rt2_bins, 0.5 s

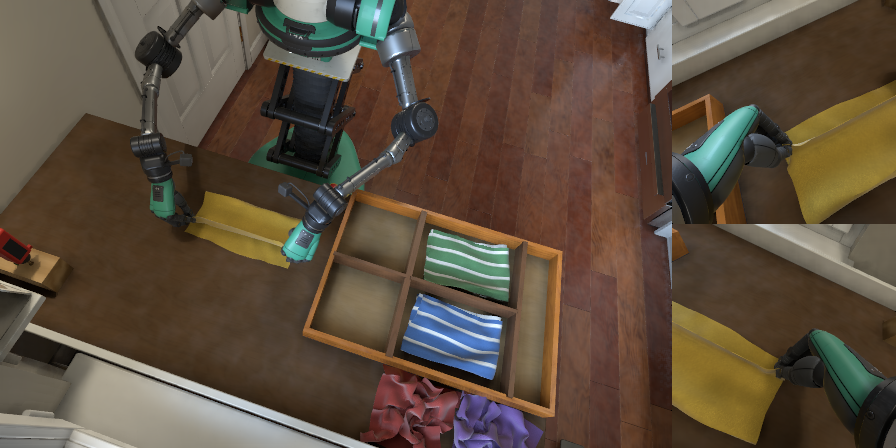R 638 -123 778, -21 33 -92, 98 8 -20, 0, tips 14 45 125, 21 52 126, 5 51 127, -12 47 122, -28 49 109. L 635 152 779, -21 -34 -92, -98 8 19, 0, tips 14 -42 124, 19 -53 126, 2 -49 126, -12 -47 122, -27 -49 109. Base. Camera 1050 348 1764, -47 -8 -88, -30 95 7

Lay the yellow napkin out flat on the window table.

0 132 128 123 129 133 127 255 128 128 128 128 128 128 128 128 128 128 128 128 128 128 128 132 129 123 129 134 129 255 128 128 128 128 128 128 128 128 128 128 128 128 128 128 128 128 128 128
